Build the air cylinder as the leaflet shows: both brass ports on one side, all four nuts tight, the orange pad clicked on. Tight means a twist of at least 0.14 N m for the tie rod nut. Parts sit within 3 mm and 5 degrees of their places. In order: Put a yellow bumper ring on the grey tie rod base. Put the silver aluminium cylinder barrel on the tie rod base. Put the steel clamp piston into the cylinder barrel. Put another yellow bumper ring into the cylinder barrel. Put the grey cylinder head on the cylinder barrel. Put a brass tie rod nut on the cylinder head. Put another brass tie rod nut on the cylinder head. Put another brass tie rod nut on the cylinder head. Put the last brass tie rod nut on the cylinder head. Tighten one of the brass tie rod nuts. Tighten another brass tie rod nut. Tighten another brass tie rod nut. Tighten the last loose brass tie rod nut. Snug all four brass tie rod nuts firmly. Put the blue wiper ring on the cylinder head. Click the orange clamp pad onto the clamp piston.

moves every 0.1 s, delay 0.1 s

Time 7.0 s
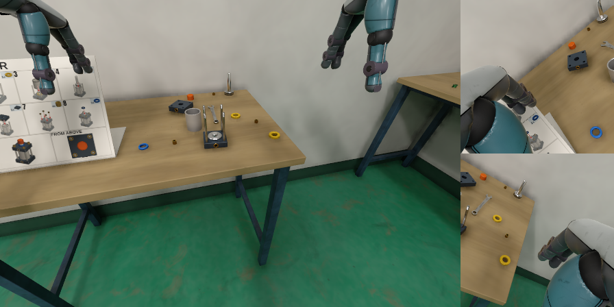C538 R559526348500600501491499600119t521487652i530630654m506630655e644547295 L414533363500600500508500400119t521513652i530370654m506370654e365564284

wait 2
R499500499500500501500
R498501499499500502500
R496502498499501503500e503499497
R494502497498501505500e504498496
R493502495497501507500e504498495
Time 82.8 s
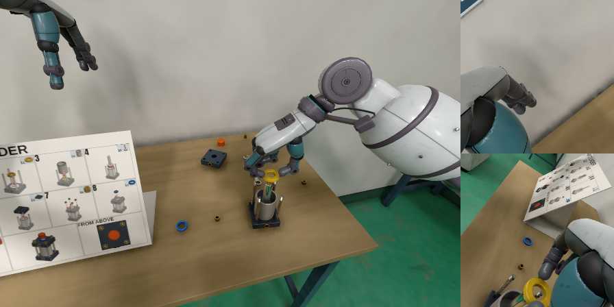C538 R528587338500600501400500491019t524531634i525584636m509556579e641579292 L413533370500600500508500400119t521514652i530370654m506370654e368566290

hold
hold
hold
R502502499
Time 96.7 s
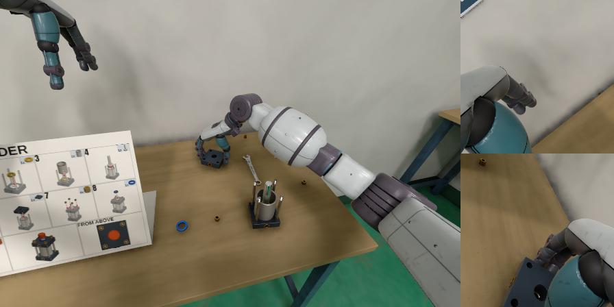C538 R487622401500600500407500537076t522510653i533607655m509606654e592591319 L413533370500600500508500400119t521514652i530370654m506370654e368566290

Rt500505500i500499500m500498500
Rt501516500i499496500m500494499
Rt501527498i499492500m500490498
Rt501528497i499489500m500488498
Rt501528496i499487499m500486497
hold
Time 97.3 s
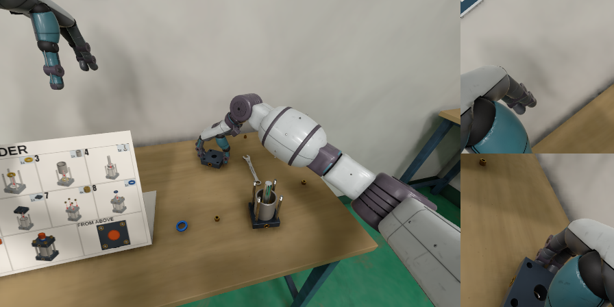C538 R487622401500600500407500537072t522513653i533605655m509605654e592591319 L413533370500600500508500400119t521514652i530370654m506370654e368566290

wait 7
R500499500
R500496500
R500492500
R500488500
R500484500
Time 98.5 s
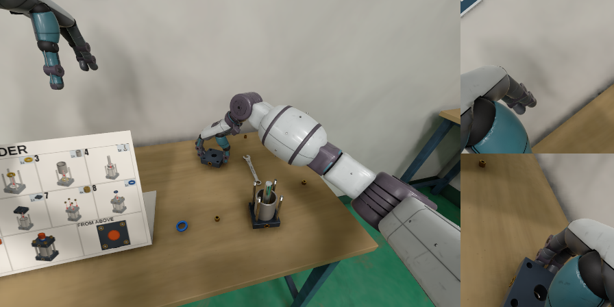C539 R487621401500600500407501537072t522512653i533605655m509605654e592591319 L413533370500600500508500400119t521514652i530370654m506370654e368566290

R500479500
R500479500
R500485500
R500492500
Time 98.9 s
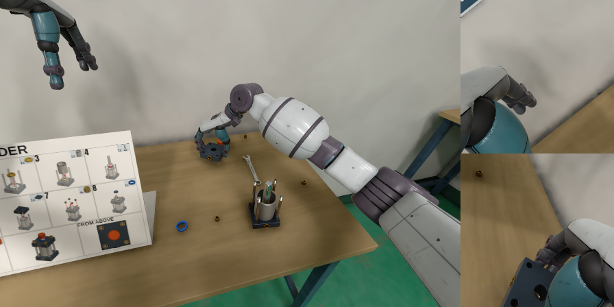C538 R487613401500600500407500537072t522512653i533605655m509605654e592588320 L413533370500600500508500400119t521514652i530370654m506370654e368566290

Re502496501
hold
R500499500
hold
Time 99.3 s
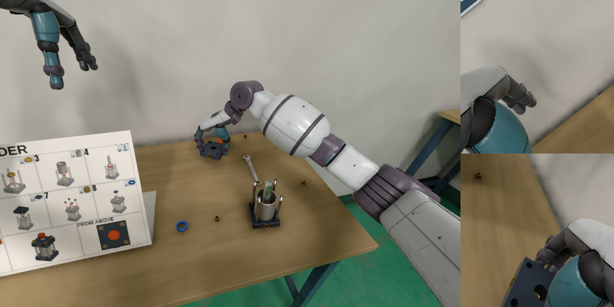C538 R487612401500600500407500537072t522512653i533605655m509605654e593586321 L413533370500600500508500400119t521514652i530370654m506370654e368566290

R500495500
R500487500
R501474498
R503461494500499500500
R509456485500497500500
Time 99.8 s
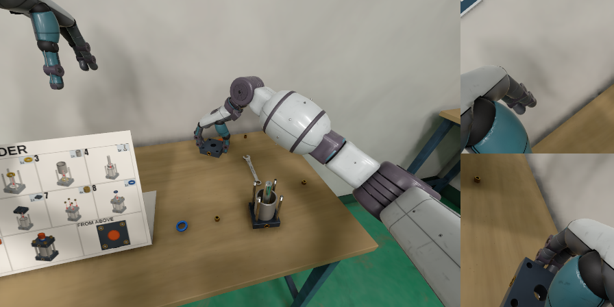C539 R487607401500600500407500537072t522512653i533605655m509605654e593584322 L413533370500600500508500400119t521514652i530370654m506370654e368566290

R518461473500494500500e523487496
R526473461499492500500e533493489
R530482455499490500500e538499484
R532487451499490500500e539502481
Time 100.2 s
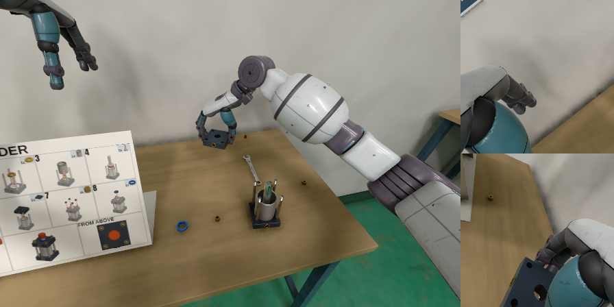C538 R494592391500600500405500530072t522512653i533605655m509605654e601580320 L413533370500600500508500400119t521514652i530370654m506370654e368566290

R532489450499489500500
R532488450498489499500
R532489451498489499500
R533489451498490499500
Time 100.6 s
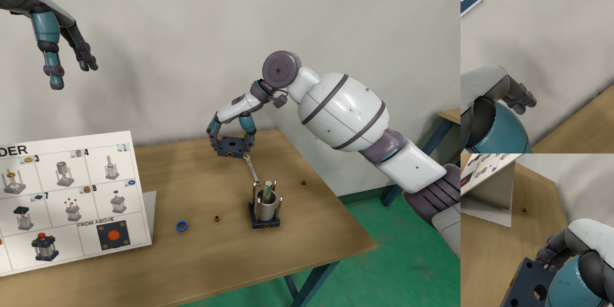C538 R506587371500600501401500515072t522512653i533605655m509605654e616580312 L413533370500600500508500400119t521514652i530370654m506370654e368566290

R533489450498490500500
R531490452498490500500e533494476
R528490455498490499500
R524492462498491499500
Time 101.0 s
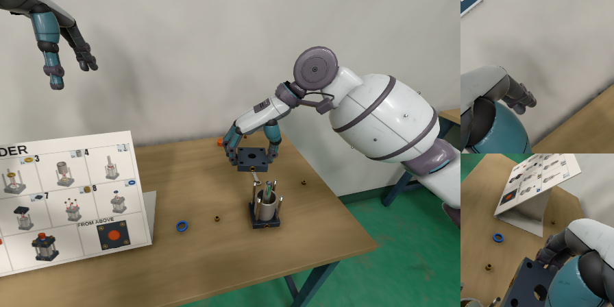C538 R519583351501600500400501501072t522512653i533605655m509605654e630580302 L413533370500600500508500400119t521514652i530370654m506370654e368566290

R519495470498493500500
R513500481498496500500
R507506490499498499500
R502508496
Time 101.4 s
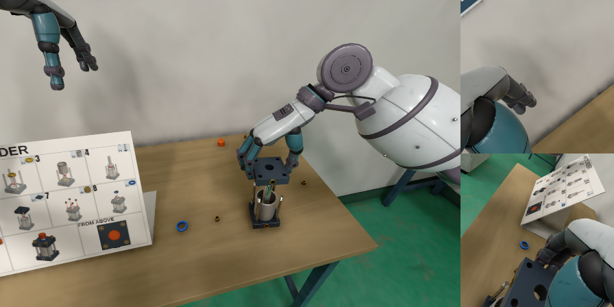C538 R527581338501600500400501492072t522512653i533605655m509605654e639578295 L413533371500600500508500400119t521514652i530370654m506370654e368566290

hold
R500500500499500500500
hold
hold
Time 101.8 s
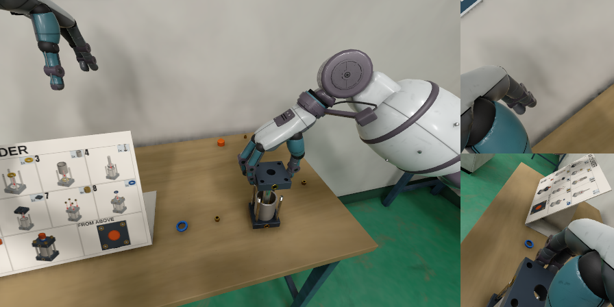C538 R528584337502600499400502491072t522512653i533605655m509605654e640579294 L413533371500600500508500400119t521514652i530370654m506370654e368566290

R501501499
R501503499
R501504499
R501504499
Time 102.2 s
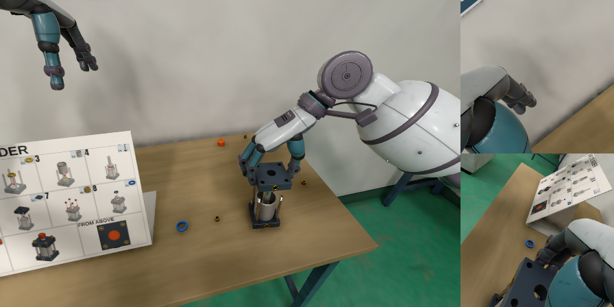C538 R528584337502600499400501491072t522512653i533605655m509605654e640579293 L413533371500600500508500400119t521514652i530370654m506370654e368566290

R500504500
R498504501
R497504502
R497504502
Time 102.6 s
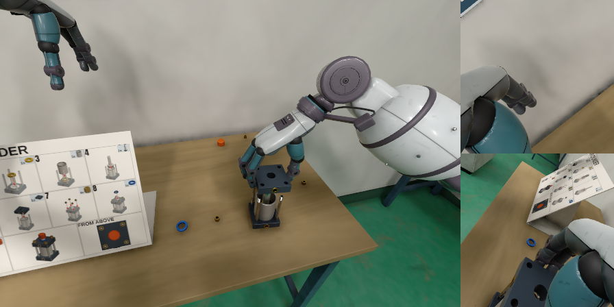C538 R528587337502600499400501491072t522512653i533605655m509605654e640580293 L413533371500600500508500400119t521514652i530370654m506370654e368566290

hold
R500501500
R501500499
R502501498
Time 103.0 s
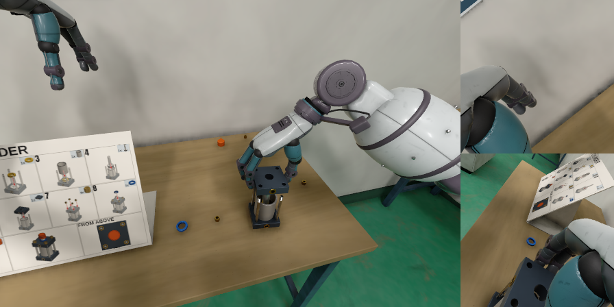C538 R527588338502600499400502491072t522512653i533605655m509605654e639581293 L413533371500600500508500400119t521514652i530370654m506370654e368566290

R502504499
R502507499
R501508499500499501500t502527497i500487499m499486498
R501507499
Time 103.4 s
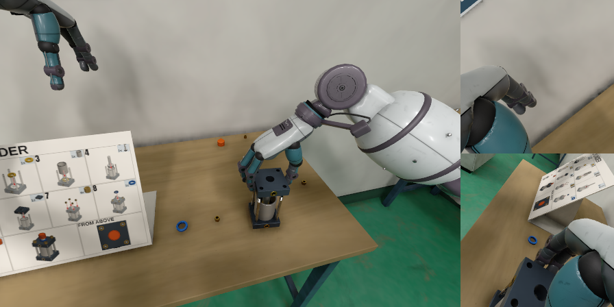C538 R528590337502600499400501491072t522512653i533605655m509605654e640581291 L413533371500600500508500400119t521514652i530370654m506370654e368566290

R500505500500500500500
R499504501
R497503501
R497503501
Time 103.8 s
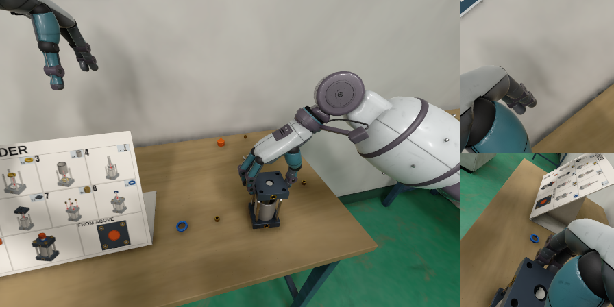C538 R528593337501600499400501490072t522512653i534605655m509605654e641583290 L413533371500600500508500400119t521514652i530370654m506370654e368566290

R499502500
R501501500
R501501499
R501501499
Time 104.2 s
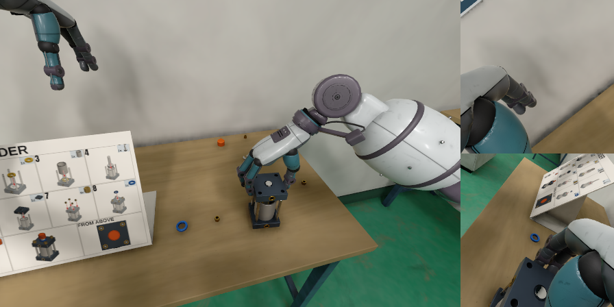C538 R528594337501600499400501490072t522512653i534605655m509605654e640583290 L413533371500600500508500400119t521514652i530370654m506370654e368566290

R501501499
R500501500
hold
R500500500
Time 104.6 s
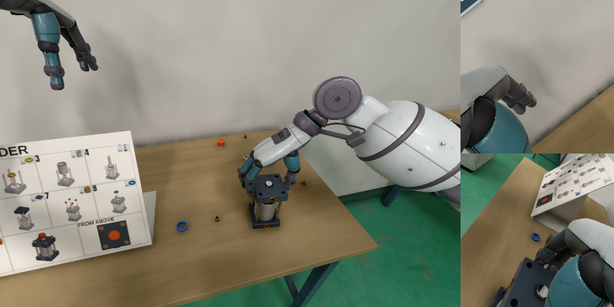C538 R528595337501600499400501490072t522512653i534605655m509605654e641584290 L413533371500600500508500400119t521514652i530370654m506370654e368566290

hold
R500499500
hold
R500501500
R501502499
R501502499
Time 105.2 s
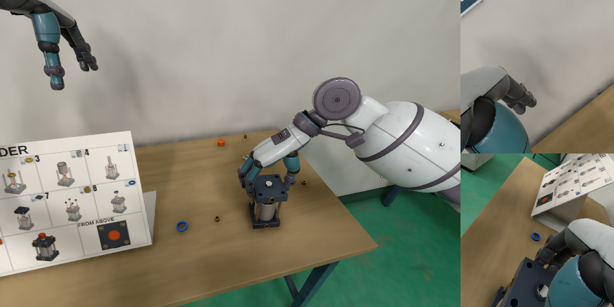C538 R528595337501600499400501490072t522512653i534605655m509605654e641584290 L413533371500600500508500400119t521514652i530370654m506370654e368566290

R500501500
R499502501
R499502501
R499502500
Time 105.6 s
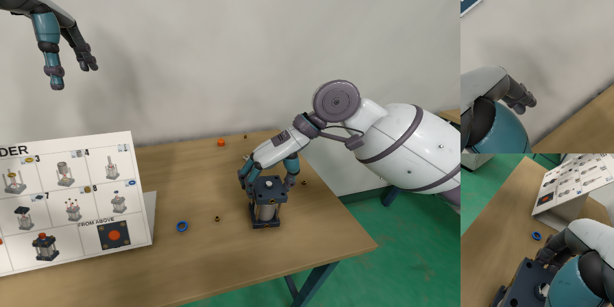C538 R528596337501600499400501490072t522512653i534605655m509605654e641584289 L413533371500600500508500400119t521514652i530370654m506370654e368566290

R499501500
R500501499
R501501499
R501504499
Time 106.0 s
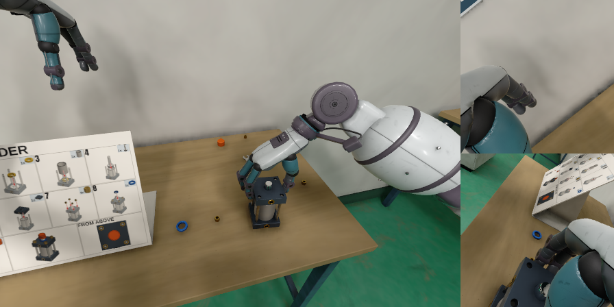C538 R528597337501600499400501490072t522512653i534605655m509605654e641585289 L413533371500600500508500400119t521514652i530370654m506370654e368566290

R500507500
R500508500
R500507500
hold
